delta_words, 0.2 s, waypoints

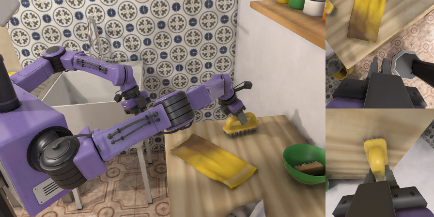R 270 618 923, 46 87 19, -39 0 92, 30. L -102 565 845, 36 91 -22, -70 11 -70, 14. Camera 684, -4 51 86, 100 8 0

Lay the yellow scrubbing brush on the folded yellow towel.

R left 10 up 30 near 10 tipaway 0 close 29 L right 1 cw 1
